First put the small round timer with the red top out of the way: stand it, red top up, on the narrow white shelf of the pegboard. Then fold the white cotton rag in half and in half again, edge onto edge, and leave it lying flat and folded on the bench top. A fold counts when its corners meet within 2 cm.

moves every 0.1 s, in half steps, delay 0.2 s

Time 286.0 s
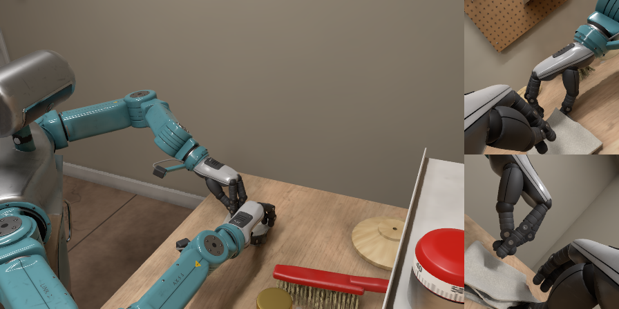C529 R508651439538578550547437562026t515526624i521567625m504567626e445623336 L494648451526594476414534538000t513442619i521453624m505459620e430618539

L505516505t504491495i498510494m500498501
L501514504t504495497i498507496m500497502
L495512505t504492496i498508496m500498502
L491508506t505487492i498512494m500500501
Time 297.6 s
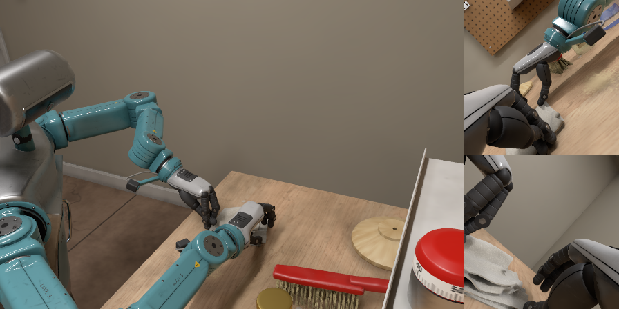C529 R508651439538578550547437562025t515527625i521567625m504567626e445623336 L478654450529594480415534541000t512439619i521455624m505460622e429620543

Lt503518506i500495502m500490504
hold
Lt506481487i496522487m501506496
Lt506479488i495525486
Li496523487
Li496520488m501505497
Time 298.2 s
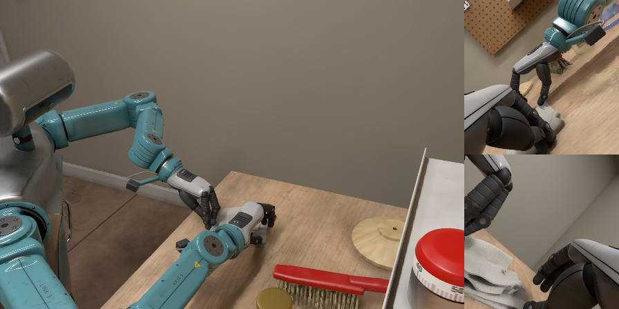C529 R508651439538578550547437562025t515527625i521567625m504567626e445623336 L478654450529594480415534541000t513440618i522454624m505460621e429620543

Rt500496500
Lt502517506i500496501m499489504
Lt503518506i500494502
hold
Lt506480488i496523487m501506498
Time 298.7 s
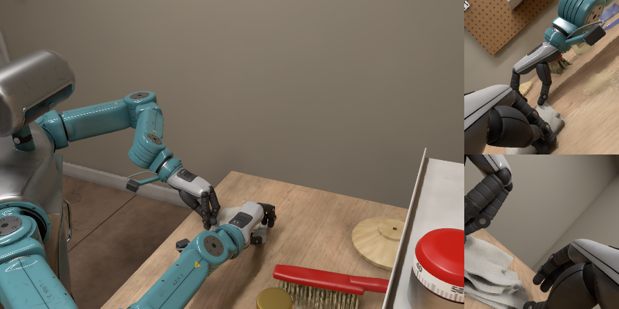C529 R508651439538578550547437562025t515527624i521567625m504567626e445623336 L478654450529594480415534541000t513439618i522455624m504459621e429620543

hold
Lt506480489
hold
hold
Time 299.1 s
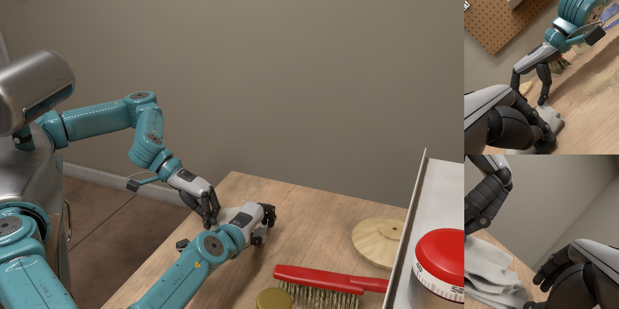C529 R508651439538578550547437562025t515527624i521567625m504567626e445623336 L478654450529594480415534541000t513438618i521457623m505460621e429620543

Rt499497501 Lt503518506i500493502m500490504
hold
Li500495502
Lt503502501i499506498m500495502
Lt506482489i497521488m500504498
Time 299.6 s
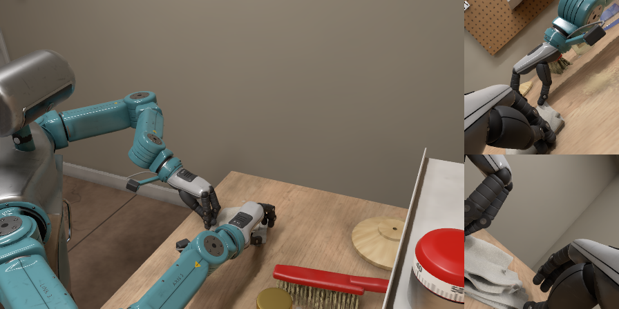C529 R508651439538578550547437562025t515527624i521567625m504567626e445623336 L478654450529594480415534541000t513439618i521454624m505459621e429620543

Lt506480489i496523487m501506498
hold
hold
Lt506481488
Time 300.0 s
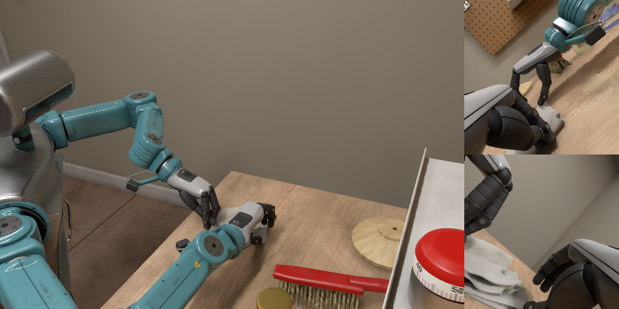C529 R508651439538578550547437562025t515527624i521567625m504567626e445623336 L478654450529594480415534541000t514438617i521457623m505460621e429620543

Lt503518506i500494502m500489504
hold
hold
Lt506480489i496524487m501506498
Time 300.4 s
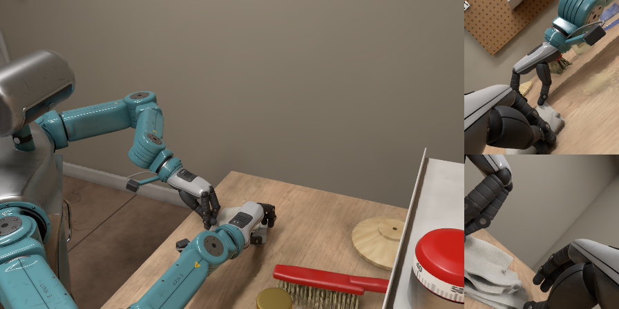C529 R508651439538578550547437562025t515527624i521567625m504567626e445623336 L478654450529594480415534541000t513439618i521453624m505459621e429620543

hold
Lt506480489
Rt500497500
Lt507480488m501505497
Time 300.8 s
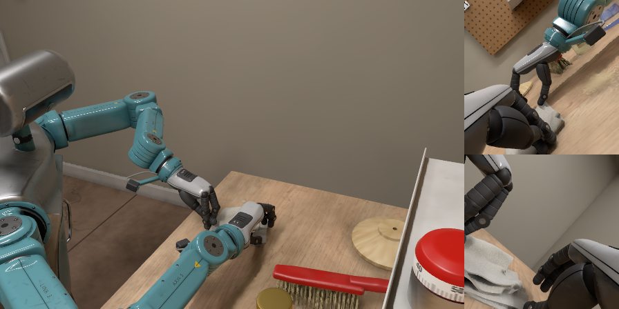C529 R508651439538578550547437562025t515527624i521567625m504567626e445623336 L478654450529594480415534541000t512439618i521455624m505460621e429620543

Lt503518506i500495502m500489504
R502502501
Lt506481488i496522487m501505497
R500502500t500497501 Lt506479489i496525486
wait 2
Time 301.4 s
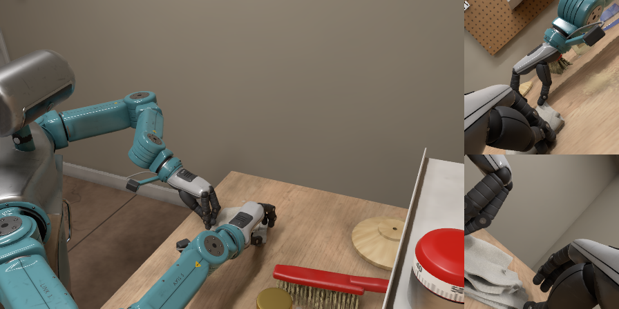C529 R509651439538578550547437562025t515527624i521567625m504567626e445623336 L478654450529594480415534541000t513440618i521454624m505460620e429620543

Lt507480487
Lt503516506i500495502m500490504
Lt503518506i500494502
hold
Lt506479488i496525486m501506498
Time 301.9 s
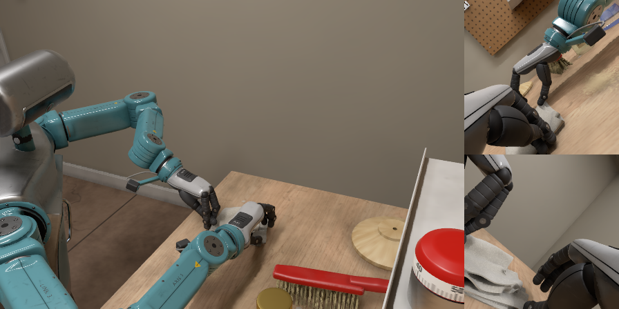C529 R508651439538578550547437562024t515527624i521567625m504567626e445623336 L478654450529594480415534541000t513439619i521454624m505459621e429620543

Rt500496501 Lt506479488
hold
Lm501505497
hold
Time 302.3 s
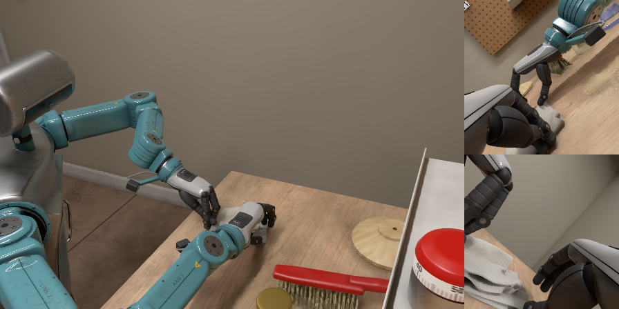C529 R508651439538578550547437562024t515527624i521567625m504567626e445623336 L478654450529594480415534541000t512439618i521456623m505460621e429620543

Lt503518506i500494502m500490504
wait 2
L500492500t506479488i496524487m501506497
Rt500495500 L501482502i496523487e499480502
L499474502499500502500
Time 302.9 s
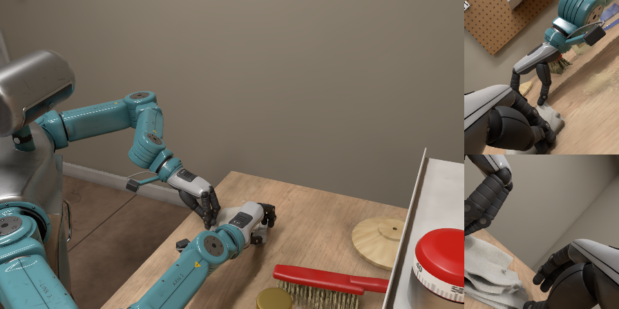C529 R508651439538578550547437562024t515527625i521567625m504567626e445623336 L478654450529594480415534541000t514440618i521453624m505460621e429620543

L499472502497500503500
L506474507491498506500
L514480513487498512500t503518506i500493502m500490504
L523482517485498514500
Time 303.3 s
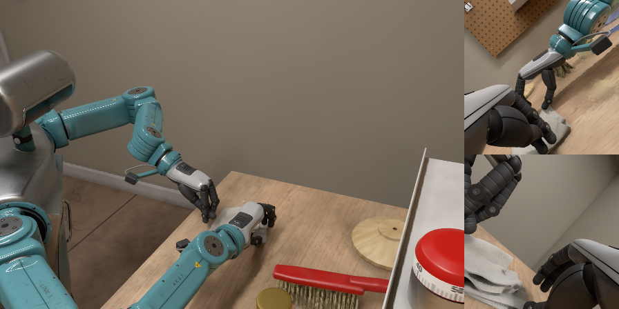C529 R508651439538578550547437562025t515527624i521567625m504567626e445623336 L478649451528594479415534540000t512438618i521456623m505460621e428616543

L532484519483498515500
Rt500496501 L539488523483496515500t503504501i499505498m500495502
L546492525483496515500t503497498i498509496m500497501
L547492523483498515500t504495497i498510495
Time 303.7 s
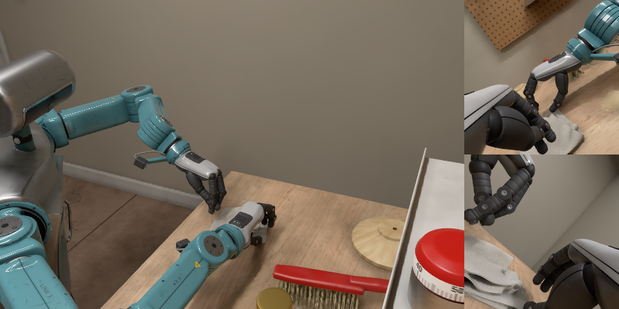C529 R508651439538578550547437562025t515527624i521567625m504567626e445623336 L482645453519593470411530536000t514440618i521454624m505459621e427617546

L549496522483498515500t504493496i498511494m500498501e500506500
L551500520483498513500t504492495i499511494
L554498515485496512500t504491495m500499501
Rt500497501 L553500511485496514500t504490494i498511494
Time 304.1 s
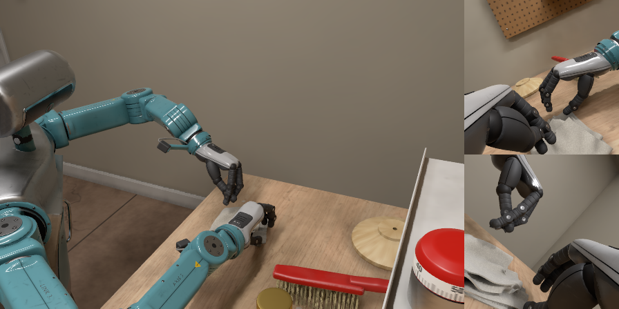C529 R508651439538578550547437562025t515527624i521567625m504567626e445623336 L492643458509591459408523531000t514439617i521457622m505459620e426619547

L552504509487498512500
L545506507488498509500t505491495
L535508505491498506500
L521506503495498503500t505492496
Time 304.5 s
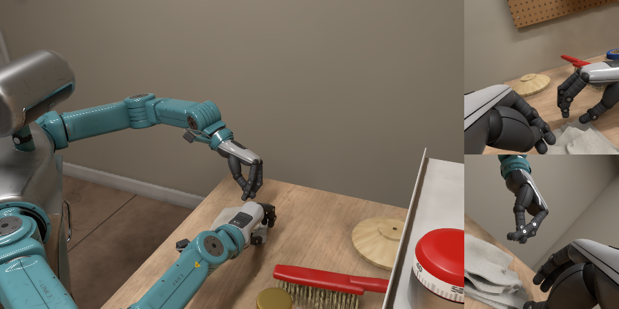C529 R508651439538578550547437562025t515527624i521567625m504567626e445623336 L502643460501586449405517527000t513438617i520457622m505459620e429622543

Li499510495
Lt504493496i499509495
L500502500t504495497i499508496m500498501
Lt504496498
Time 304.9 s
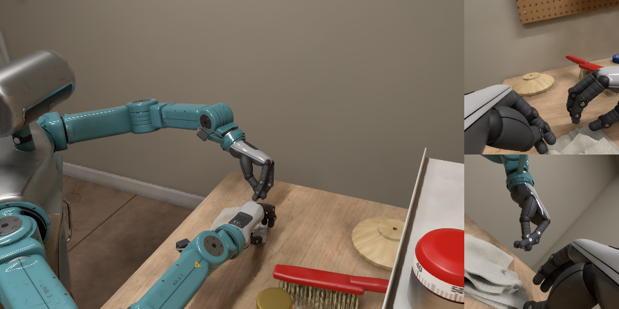C529 R508651439538578550547437562024t515527624i521567625m504567626e445623336 L507644461499584445404515525000t513438617i520457622m505459620e430624540

Lt505494496i499510495
Rt500496501 Lt505492495i499511494m500499501
hold
Lt505491495i498512494
Lm500500501
Lt505492496i498510495m500499501
Lt504497499i498507496m500497502
Lt503500500i498505497m500496502
hold
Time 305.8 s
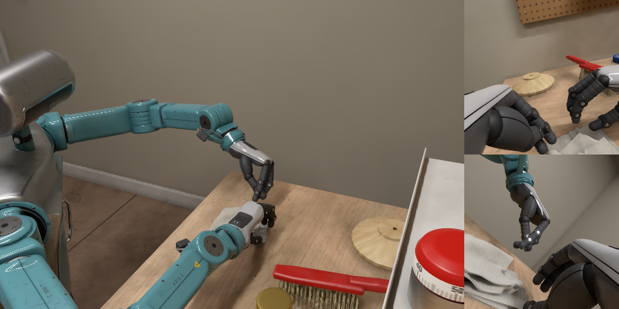C529 R508651439538578550547437562024t515527625i521567625m504567626e445623336 L507644461499584445404515525000t514438617i521457623m505459620e430624540

Rt499495500 Lt504496498i498509496m500498501
Lt505491495i499512494m500499501
Lt504493496i498511494
Lt503498499i497507497m500498502
Li498507496
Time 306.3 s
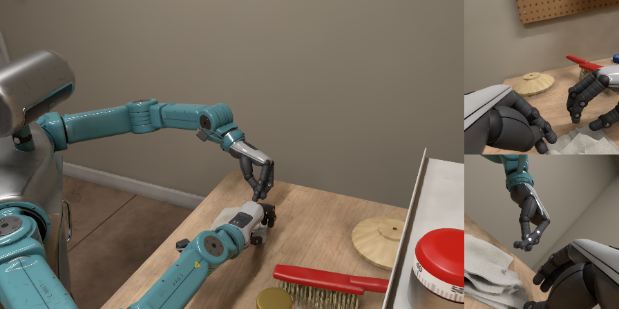C529 R508651439538578550547437562025t515527624i521567625m504567626e445623336 L507644461499584445404515525000t514438617i522457623m505459620e430624540

hold
Lt504500500i500507496m500496502
Rt500496501 Lt505495497i500509495m500498501
Lt505493496i499510495m500499501
Lt505491494i498511494m500499500
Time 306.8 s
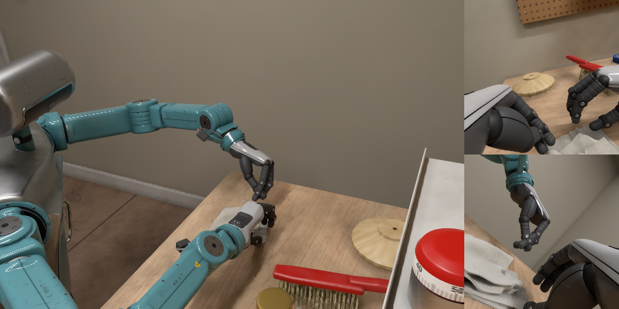C529 R508651439538578550547437562025t515527624i521567625m504567626e445623336 L507644461499584445404515525000t513439617i520458622m505460620e430624540

Lt504492495
Lt504493496i498509495m500499501
Lt505489493i498512493m500500501
hold
Lt504492496i498510495
Lm500499501
Lt504494497i499509496
Lt504499500i499506497m500497502
Lt503501501i499506497m500496502
Lt503502501i499506497
Lt503500500m500497502
Rt500496501 Lt503498499i498508496m500498502
Lt503496498i498509495m500498501
Lt503498499i497507496m500498501
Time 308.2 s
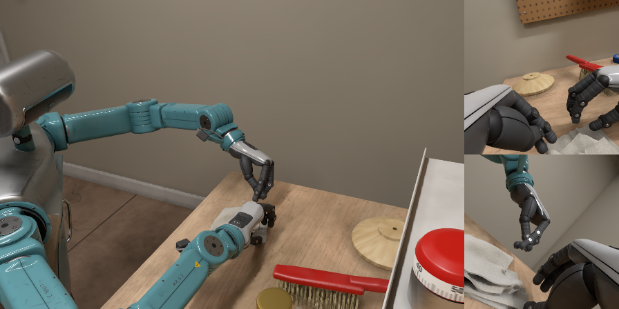C529 R508651439538578550547437562025t515527624i521567625m504567626e445623336 L507644461499584445404515525000t514438616i522456623m505459620e430624540

Li497506497
Lt504493496i499511494m500499501
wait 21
L497504497499500502500
L493508496497498503500
L488514493495496503500
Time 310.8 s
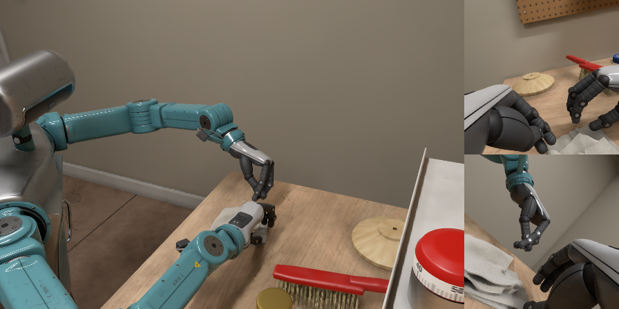C529 R508651439538578550547437562025t515527624i521567625m504567626e445623336 L507644461499584445404515525000t513438616i521458622m505459620e430624540

L486520493491496504500
L488526493492496502500
Rt500495500 L492528494494496502500
L497528495t506484491i497518491m501506499
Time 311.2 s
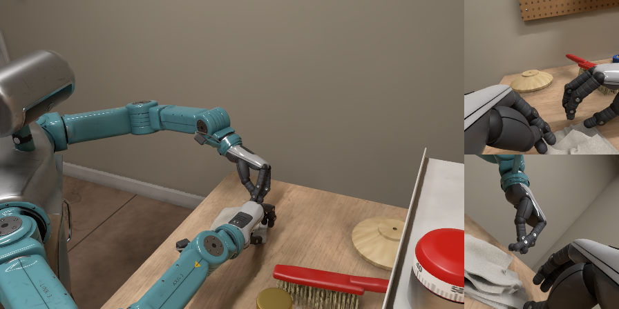C529 R508651439538578550547437562025t515527624i521567625m504567626e445623336 L505647459498581442403514522000t513438616i521458622m505459620e429626541

L499524496t506482491i497518490
L499516498i497519489
L499510498t507481489m501505497
L500508500t507481488
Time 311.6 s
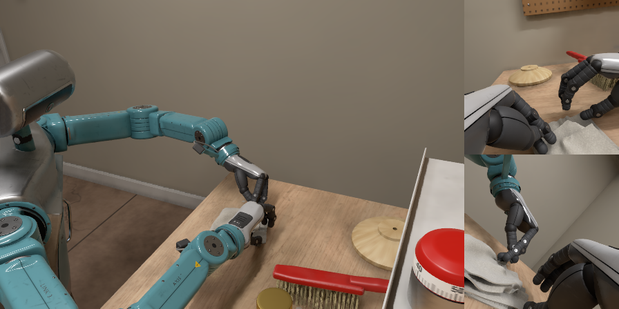C529 R508651439538578550547437562025t515527624i521567625m504567626e445623336 L504652458499580440403514520000t513438617i521456623m505460621e429630542

Rt501496501
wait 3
Rt500497501
hold
hold
R500500500
R500498500
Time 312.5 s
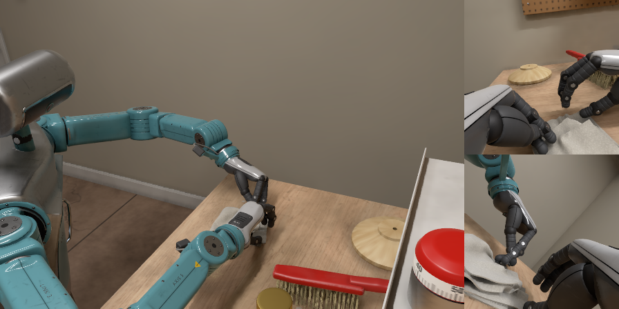C529 R508651439538578550547437562025t515527624i521567625m504567626e445623336 L504653458499580440403514520000t513438618i521455624m505460621e428631542

R502494499500498500500
R500492500500494500500
R500490500500494500500
R498488501500494500500t500502500
R497490505
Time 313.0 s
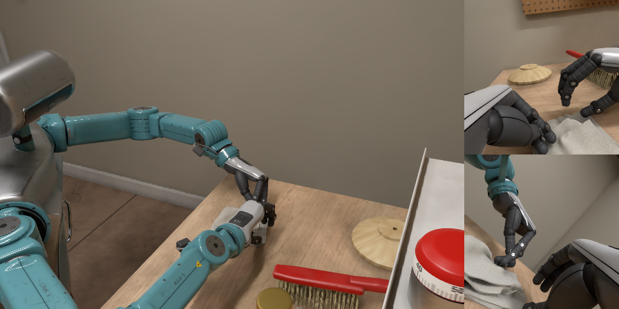C529 R508650438537578551546437563027t515525625i521567625m504567626e445622336 L504653458499580440403514520000t513438618i521455624m505460621e429631542

R496494509500496500500
R496498509
R496496509
R496498509500498500500
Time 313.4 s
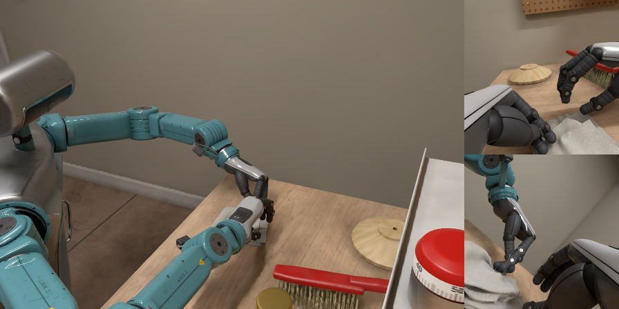C529 R508648439535578552544437565025t515526625i521567625m504567626e445620336 L504653458499580440403514520000t513438618i521455624m505460621e429630542

R497498511
R497500511500498500500
R497500511
R497500511
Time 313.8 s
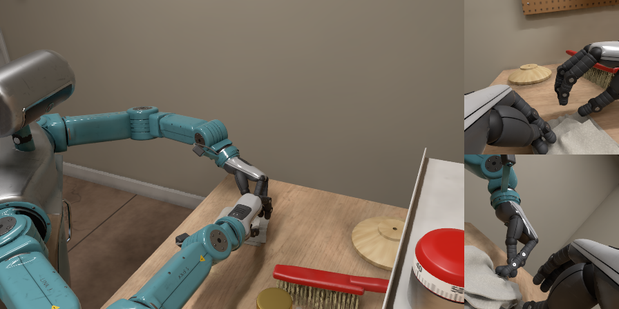C529 R507648441534578552543437565025t515526625i521567625m504567626e446620337 L504653458499580440403514520000t513438618i521455624m505460621e429630542

R497502511
R497502511
R498500507
hold
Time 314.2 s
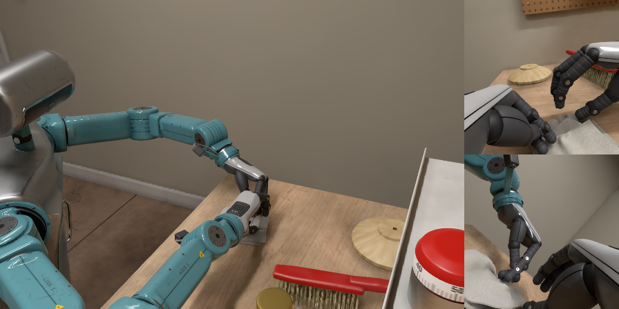C529 R506648444534578553542437565025t515526625i521567625m504567626e448620338 L504653458499580440403514520000t513438618i521455624m505460621e429630542

hold
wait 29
R501502502
R501506504
R501510504
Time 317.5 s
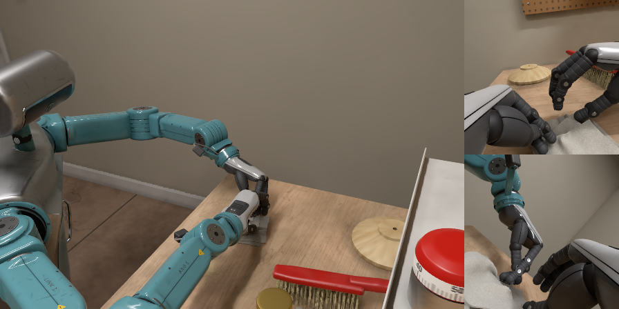C529 R506648445534578553542437565025t515526625i521567625m504567626e448621339 L504653458499580440403514520000t513438618i521455624m505460621e428630542

R501512504
R499512502
R500512500
R500508500
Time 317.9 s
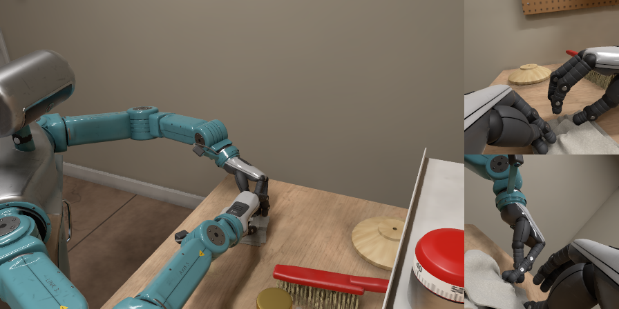C529 R506649445534578553542437565025t515526625i521567625m504567626e449622339 L504653458499580440403514520000t513438618i521455624m505460621e429630542

R500506500
hold
Rt500499500
hold
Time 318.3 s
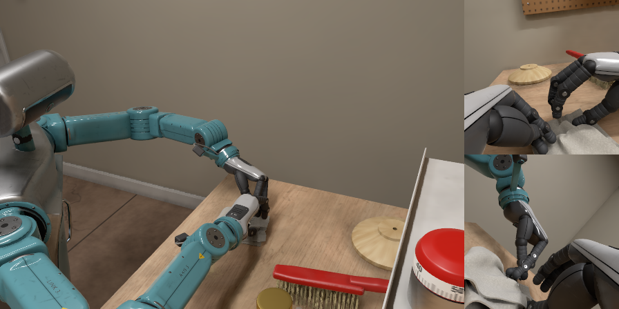C529 R505651446534578553542437565024t515528625i521567625m504567626e449623339 L504653458499580440403514520000t513438618i521455624m505460621e428630542

hold
R502502501t500498500
hold
hold
R500502500
Rt500497500
hold
hold
hold
hold
Rt500497501
hold
Rt500496501
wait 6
Rt500495501
hold
hold
hold
hold
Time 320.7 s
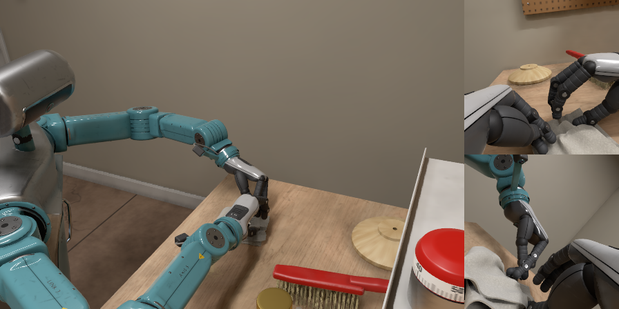C529 R506651446534578553542437565025t515527624i521567625m504567626e449623339 L504653458499580440403514520000t513437618i521455623m505460621e428631542

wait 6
Rt500495502
hold
hold
hold
Rt500495500
hold
R502504499t500494500
R503502495
R502502491
R501502489
R501504489
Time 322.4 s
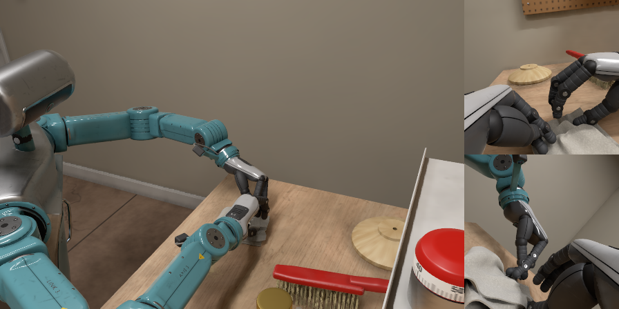C529 R506651445534578553542437565025t515527625i521567625m504567626e448623339 L504653458499580440403514520000t513437618i521455623m505460621e429631542

R501504489
R501502489t499495500
R501502489
R502502491
